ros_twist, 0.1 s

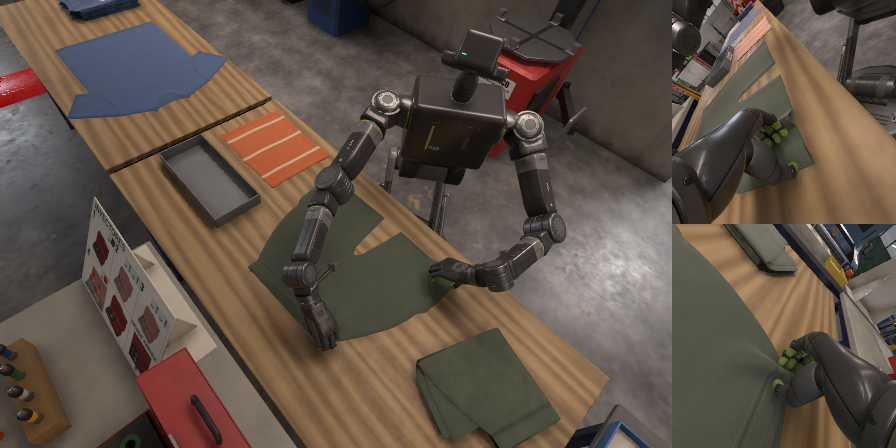R 708 -301 16, 6 -2 -100, 68 73 3, 26, tips 15 30 122, 21 68 124, 4 72 124, -13 73 122, -28 75 109. L 467 53 16, -1 -3 -100, 57 82 -3, 44, tips 15 -19 125, 21 -80 126, 4 -76 125, -13 -76 121, -27 -78 110. Base. Camera 1101 -270 1095, -59 -4 -81, -15 99 6

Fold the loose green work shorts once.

right_twist: {linear: {x: 0.003, y: -0.002, z: -0.003}, angular: {x: 0.00, y: 0.00, z: 0.00}}
right_gripper: {position: 0.000}
right_thumb: {thumb_x: -0.004, thumb_y: -0.041, thumb_z: 0.028}
right_index: {index_x: 0.000, index_y: 0.010, index_z: 0.008}
right_middle: {middle_x: 0.000, middle_y: 0.000, middle_z: 0.000}
right_ring: {ring_x: 0.000, ring_y: -0.027, ring_z: 0.000}
right_little: {little_x: 0.000, little_y: -0.026, little_z: 0.000}
left_twist: {linear: {x: 0.000, y: 0.000, z: 0.000}, angular: {x: 0.00, y: 0.00, z: 0.00}}
left_gripper: {position: 0.038}
left_thumb: {thumb_x: 0.006, thumb_y: -0.074, thumb_z: -0.017}
left_index: {index_x: 0.000, index_y: 0.030, index_z: -0.005}
left_middle: {middle_x: -0.001, middle_y: 0.029, middle_z: -0.005}
left_ring: {ring_x: 0.000, ring_y: 0.033, ring_z: 0.000}
left_little: {little_x: -0.002, little_y: 0.033, little_z: 0.000}
cmd_vel: {linear: {x: 0.000, y: 0.000}, angular: {z: 0.00}}
